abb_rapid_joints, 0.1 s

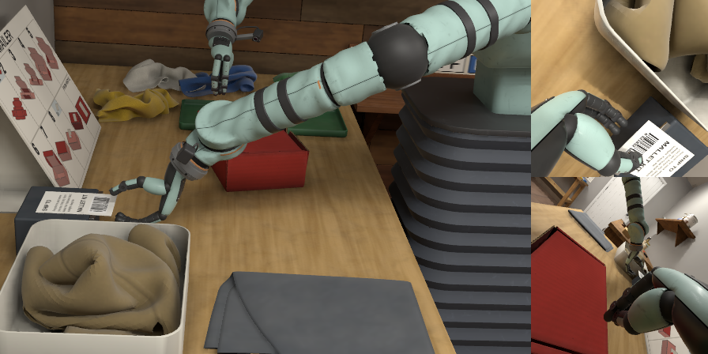R joints 93 44 -128 70 12 51 46, 535 -123 129, 3 30 -95, 10 95 31, 0, tips 10 42 102, 17 35 103, 2 42 105. L joints 67 46 -91 55 -130 27 45, 694 328 77, 98 -1 -19, 19 0 98, 34, tips 13 -16 104, 18 -62 105, 3 -62 105. Torso joints 311. Base. Camera 569 1490 645, -8 -91 -40, -100 5 7
T_ROB_R: MoveAbsJ [92.7,44.2,-127.6,70.1,12.3,50.6,45.7], vmax, fine, tool0;
T_ROB_R: g_MoveTo 0.0;
T_ROB_R: Set_thumb [10.3,42.0,101.5];
T_ROB_R: Set_index [17.4,34.9,102.6];
T_ROB_R: Set_middle [2.0,42.2,105.2];
T_ROB_L: MoveAbsJ [67.1,45.9,-90.6,55.2,-129.9,26.8,45.4], vmax, fine, tool0;
T_ROB_L: g_MoveTo 33.8;
T_ROB_L: Set_thumb [12.6,-15.7,104.0];
T_ROB_L: Set_index [18.1,-62.1,105.4];
T_ROB_L: Set_middle [3.3,-62.2,104.9];
Set_torso [310.9];
Set_base [0.0,0.0,0.0];

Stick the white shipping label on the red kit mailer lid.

T_ROB_R: Set_thumb [14.4,54.1,95.6];
T_ROB_R: Set_index [16.1,28.7,99.0];
T_ROB_R: Set_middle [3.7,34.7,101.3];
T_ROB_L: MoveAbsJ [67.7,42.7,-91.1,48.9,-122.2,25.3,38.6], vmax, fine, tool0;
T_ROB_L: g_MoveTo 34.0;
T_ROB_L: Set_thumb [12.7,-15.6,104.0];
T_ROB_L: Set_index [18.0,-62.3,105.4];
